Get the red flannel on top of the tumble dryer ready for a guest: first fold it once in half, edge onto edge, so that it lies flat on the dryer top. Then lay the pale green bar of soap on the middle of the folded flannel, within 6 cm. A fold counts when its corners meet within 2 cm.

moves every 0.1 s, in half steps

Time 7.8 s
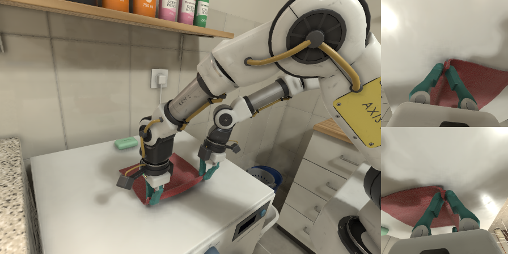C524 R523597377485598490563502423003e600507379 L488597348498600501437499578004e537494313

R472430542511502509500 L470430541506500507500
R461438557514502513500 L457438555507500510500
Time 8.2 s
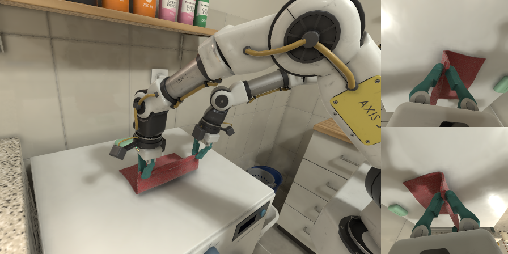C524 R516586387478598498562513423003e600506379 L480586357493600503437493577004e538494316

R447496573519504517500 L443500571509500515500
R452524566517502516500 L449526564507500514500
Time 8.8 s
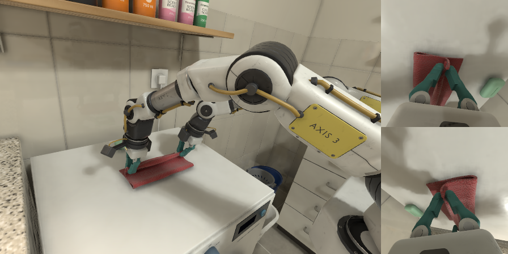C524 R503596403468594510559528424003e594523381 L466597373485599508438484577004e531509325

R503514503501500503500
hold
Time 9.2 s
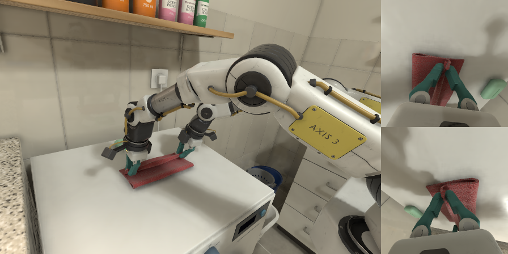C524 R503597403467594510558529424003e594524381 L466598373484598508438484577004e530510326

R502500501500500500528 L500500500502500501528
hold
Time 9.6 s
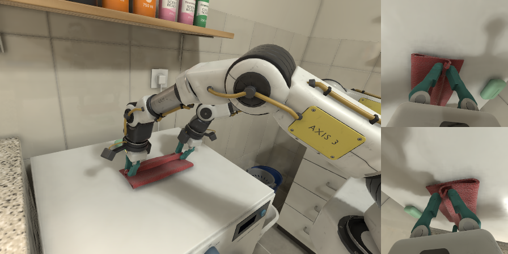C524 R503597404467594510558529424025e594525381 L466598373484598509438483577013e530511326

hold
hold
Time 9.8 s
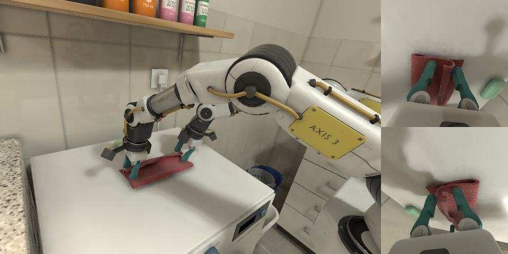C524 R503597404467594510558529424031e594524381 L466598373484598509438483577032e530511326

hold
R510484498 L500482504501500503500
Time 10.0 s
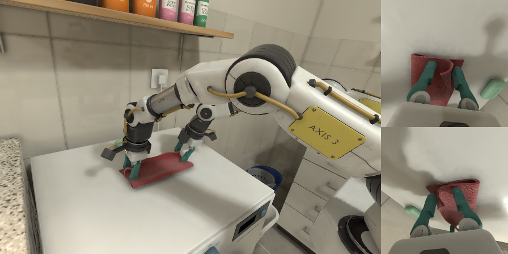C524 R503597404467594510558529424031e594524381 L466598373484598509438483577032e530511326

R517464497 L499460513504500506500
R536440494501500498500 L489442534511500514500
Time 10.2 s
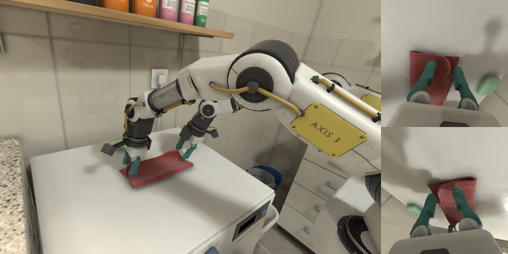C524 R505593403467594510558529424031e595521382 L465594375481598511439480576032e531509326

R558424489499500493540 L479436561522498523500
R582420485499500488500 L466450588533498533500
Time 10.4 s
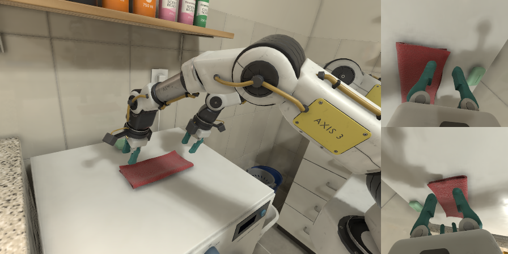C524 R511585402469594510559528424031e598512382 L462588382473594519440468574032e532507326

R600428484498500486500 L458472606542498539468
R610438480498500486500 L455492613544498542500
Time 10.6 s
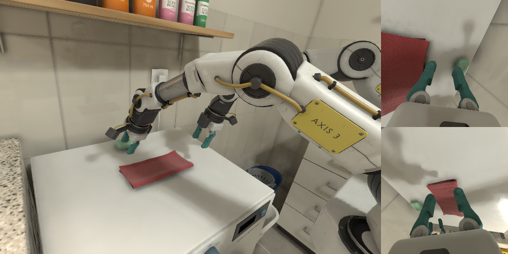C524 R521579401473596510560525424046e605501381 L458586393460586531445451568032e533508329

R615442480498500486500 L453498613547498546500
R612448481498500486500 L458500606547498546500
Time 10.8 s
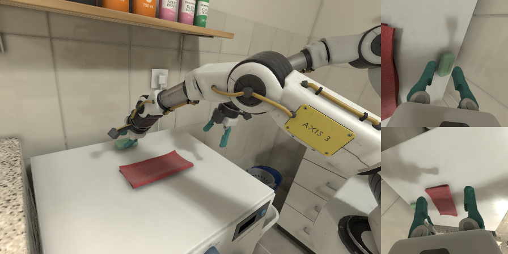C524 R532573399476597510561523424071e612491380 L452586404448574543454433558024e533513333

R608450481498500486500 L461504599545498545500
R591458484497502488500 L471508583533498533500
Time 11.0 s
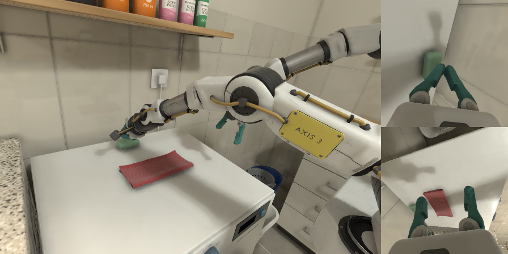C524 R542568397480598510561520424071e620484377 L448587414439559552463420548000e534519338

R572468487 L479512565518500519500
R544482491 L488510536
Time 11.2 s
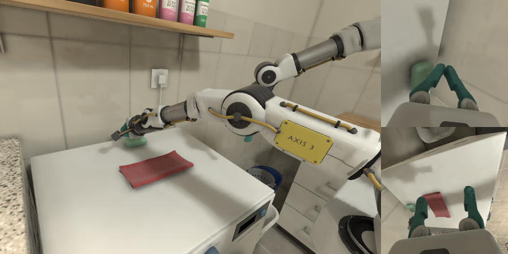C524 R548566396482598509561518423071e626480375 L446588419436555555467417544000e534528342

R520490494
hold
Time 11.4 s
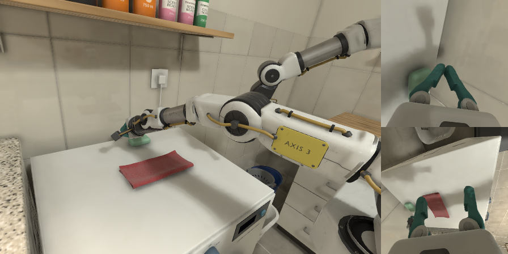C524 R549565396482598509561518423071e627479374 L446589420436554555467417544000e534532343

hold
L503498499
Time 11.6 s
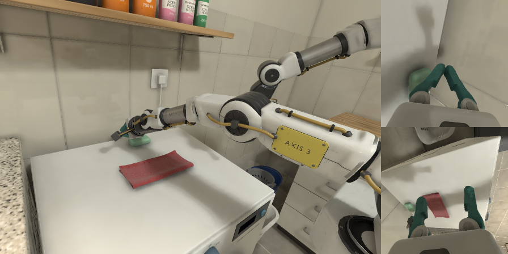C524 R549565396483598509561518423071e627479374 L446589420436554555467416544000e534532343

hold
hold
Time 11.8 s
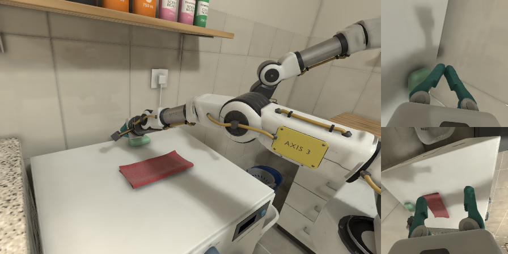C524 R549565396483598509562518423071e627479374 L446589420436554555467416544000e534532343

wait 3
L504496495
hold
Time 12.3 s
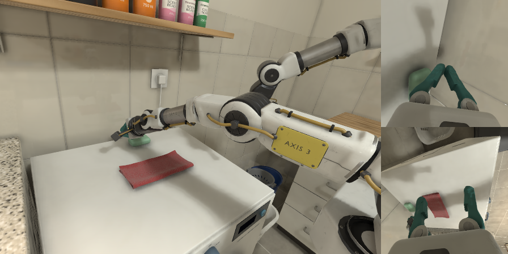C524 R549565396483598509562518423071e627479374 L446589420436554555467416544000e534532343

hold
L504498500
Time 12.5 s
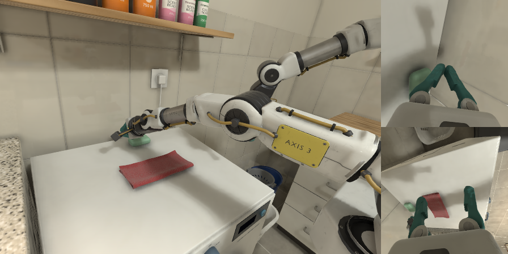C524 R549565396483598509562518423071e627479374 L446589420436554555467416544000e534531343

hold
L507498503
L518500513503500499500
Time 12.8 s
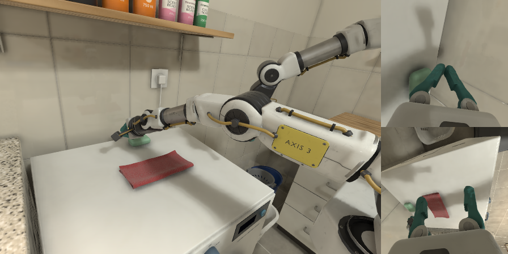C524 R549565396483598509562518423071e627479374 L446589420436554555467416544000e534532343

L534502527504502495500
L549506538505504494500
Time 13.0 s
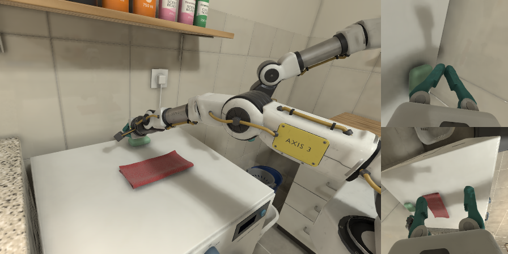C524 R549565396483598509562518423071e627479374 L449589423437554556467416543000e536531345

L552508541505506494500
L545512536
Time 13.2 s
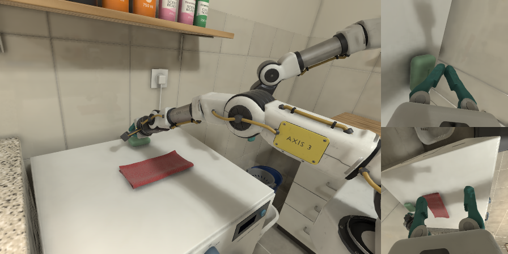C524 R549565396483598509562518423071e627479374 L454590427439554558465416542000e537531347

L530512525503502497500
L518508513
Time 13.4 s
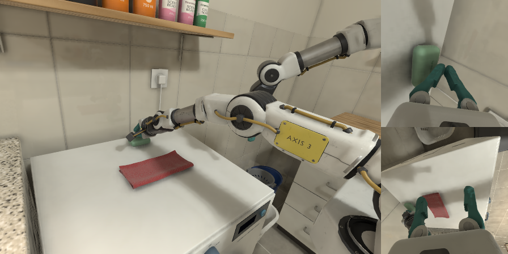C524 R549565396483598509562518423071e627479374 L457592430440554559465416542000e539532348

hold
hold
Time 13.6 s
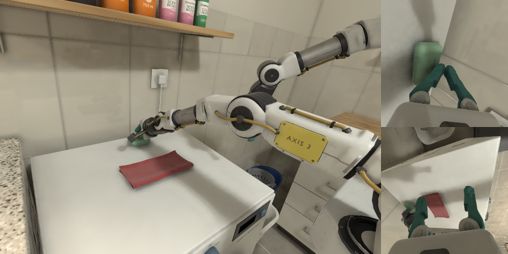C524 R549565396483598509562518423071e627479374 L457593431440554559465416541000e539532349

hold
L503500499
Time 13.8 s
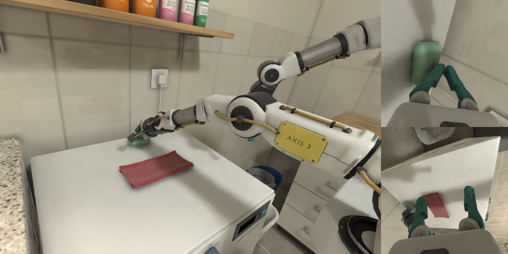C524 R549565396483598509562518423071e627479374 L457593431440554559465416541000e539532349

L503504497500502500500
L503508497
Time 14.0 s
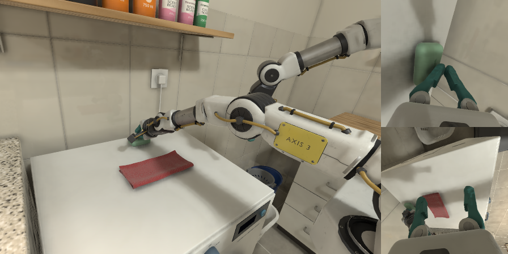C524 R549565396483598509562518423071e627479374 L457593430441554560465416541000e539533348

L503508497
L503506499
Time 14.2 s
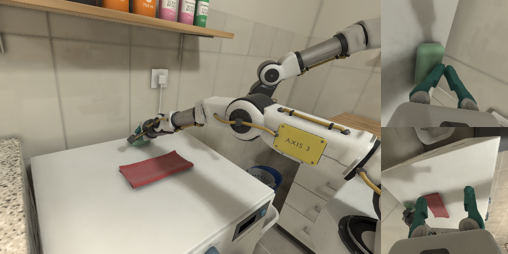C524 R549565396483598509562518423071e627479374 L457594430441554560465416541000e538533348

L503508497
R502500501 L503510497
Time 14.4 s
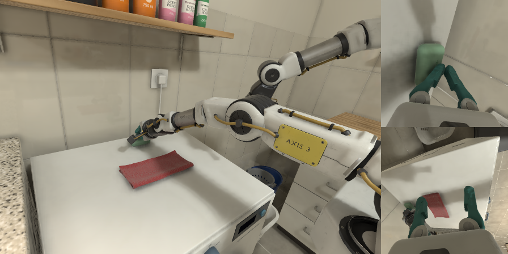C524 R550565396483598509561518423071e627479374 L457594430441554560465416541000e538534348

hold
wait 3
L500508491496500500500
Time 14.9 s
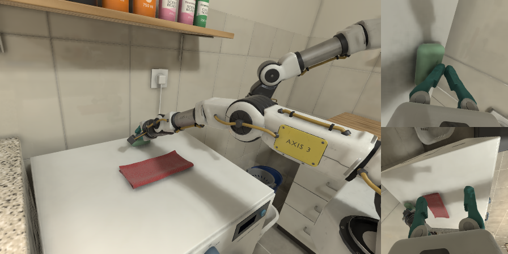C524 R550565396483598509561518423071e627479375 L457594430441553560465415541000e538534348

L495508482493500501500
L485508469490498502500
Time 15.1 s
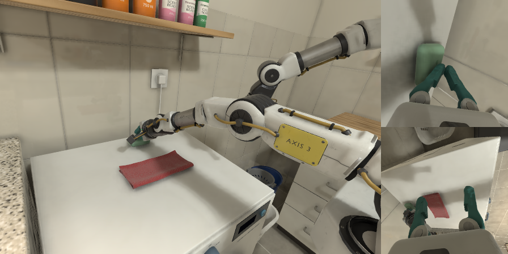C524 R550565396483598509561518423071e627479375 L457594429440554559466416542000e538533348

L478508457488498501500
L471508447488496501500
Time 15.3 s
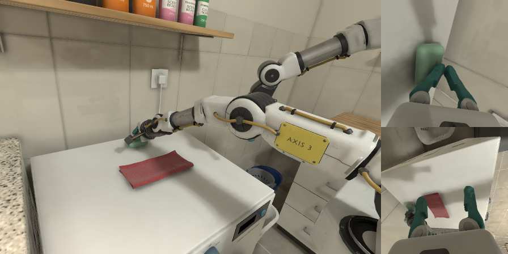C524 R550565396483598509561518423071e627479375 L455594426439555557466417544000e537532347

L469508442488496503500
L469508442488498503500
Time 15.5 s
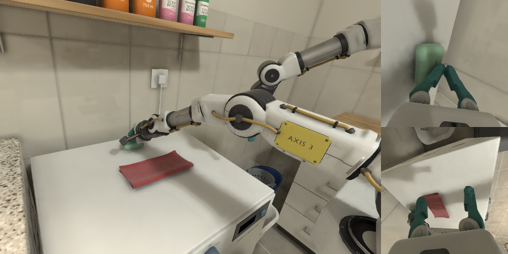C524 R550565396483598509561518423071e627479375 L452594421438556555466418547000e536530345

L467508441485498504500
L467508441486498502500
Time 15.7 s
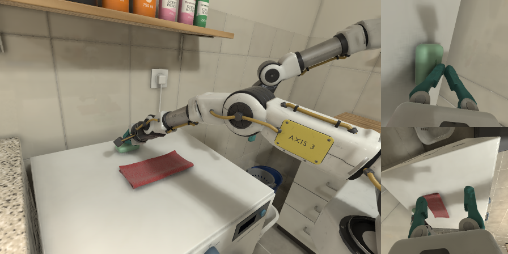C524 R550565396483598509562518423071e627479374 L449594416437558552467420550000e535529343

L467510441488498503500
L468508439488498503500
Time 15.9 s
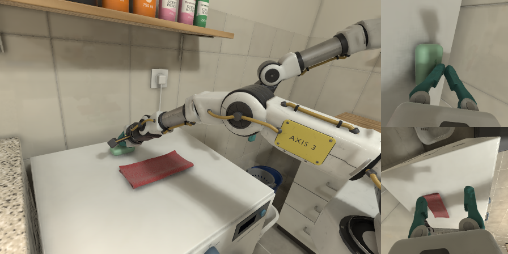C524 R550565396483598509561518423071e627479374 L446594411436559550468421553000e533528341

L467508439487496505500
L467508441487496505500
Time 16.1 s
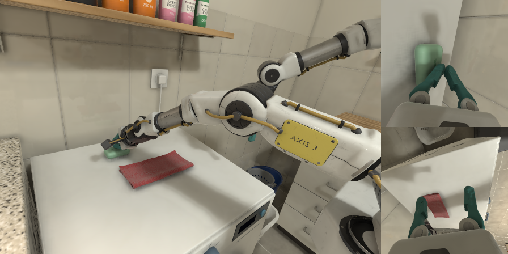C524 R550565396483598509562518423071e627479375 L442594405435560547469423555000e532527339

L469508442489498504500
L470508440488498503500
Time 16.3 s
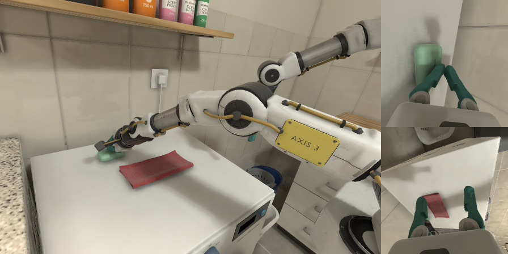C524 R550565396483598509561518423071e627479375 L439594400434560544470424558000e531526337

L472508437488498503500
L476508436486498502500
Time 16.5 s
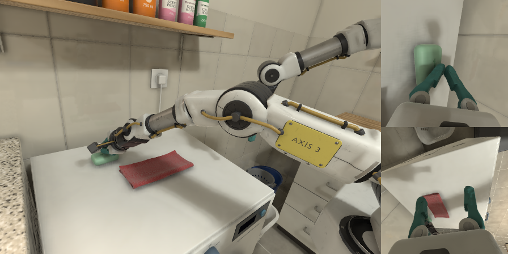C524 R550565396483598509562518423071e627479374 L436594394433561542470426560000e529525335

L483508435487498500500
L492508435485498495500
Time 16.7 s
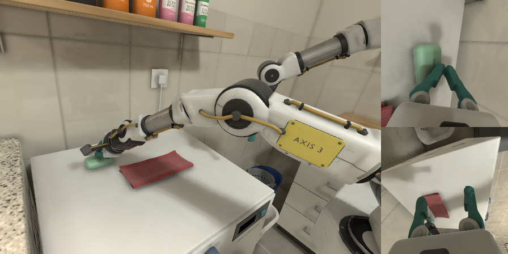C524 R550565396483598509561518423071e627479374 L434594388432562539471429563000e529524332

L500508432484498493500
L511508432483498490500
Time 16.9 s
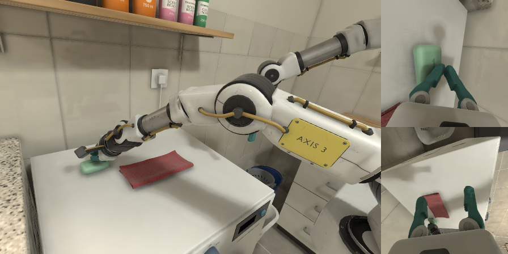C524 R550565396483598509562518423071e627479374 L434594382433566535469432567000e528521329

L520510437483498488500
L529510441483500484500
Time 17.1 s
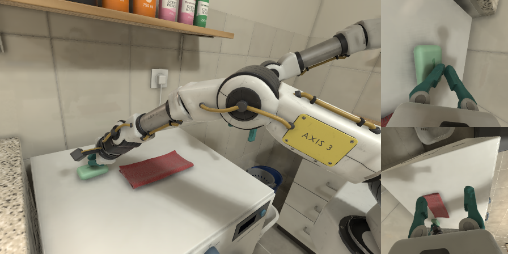C524 R550565396483598509562518423071e627479374 L436594376435570531466437570000e528517327

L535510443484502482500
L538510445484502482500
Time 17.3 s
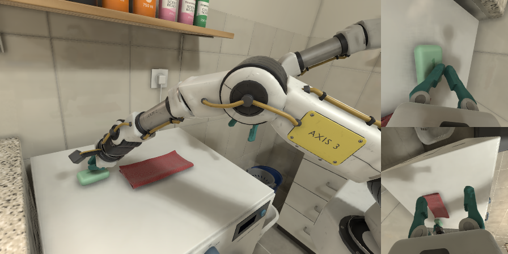C524 R550565396483598509562517423071e627479374 L439595371440575528463443573000e528514323

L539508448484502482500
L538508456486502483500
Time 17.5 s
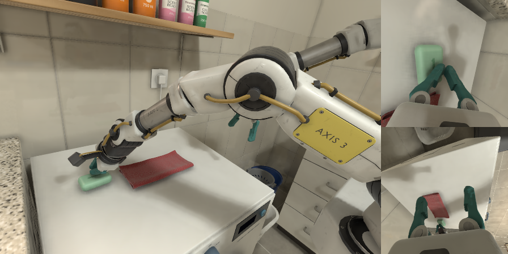C524 R550565396483598509562517423071e627479375 L442595366444579524460449576000e528510320

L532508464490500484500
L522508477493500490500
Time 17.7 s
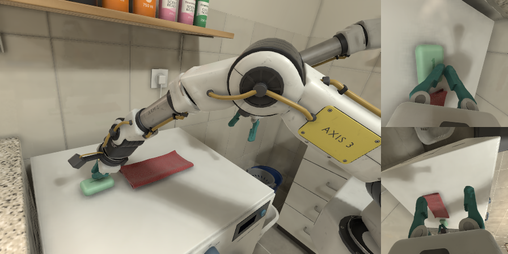C524 R550565396483598509562517423071e627479375 L445595362448583522458453578000e529508318

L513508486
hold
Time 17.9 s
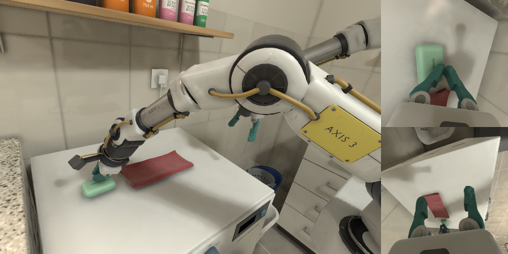C524 R550565396483598509562518423071e627479375 L446595361449584521458455578000e529508317

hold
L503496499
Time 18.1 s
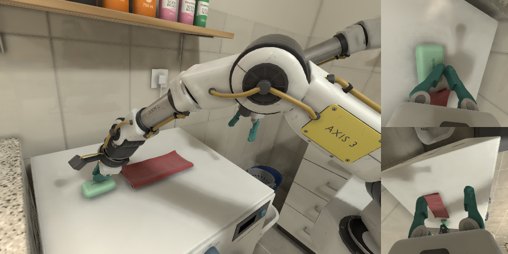C524 R550565396483598509562518423071e627479375 L446595361449584521458455578000e529507317

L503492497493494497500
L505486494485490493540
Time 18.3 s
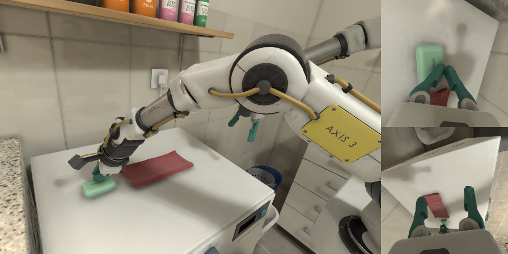C524 R549565396483598509562517423071e627479374 L446595361450585519456456579000e529507318

L508480493476482491540
L509476491469478490540
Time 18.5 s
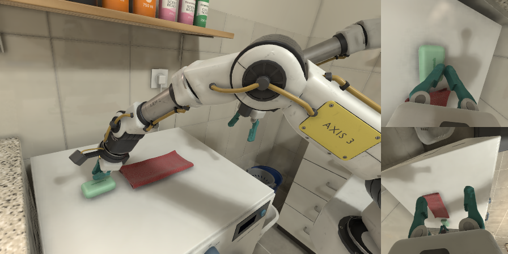C524 R549565396483598509562518423071e627479374 L447593360452587510451464579000e530507321

L510480487467474490540
L513486482467474490540
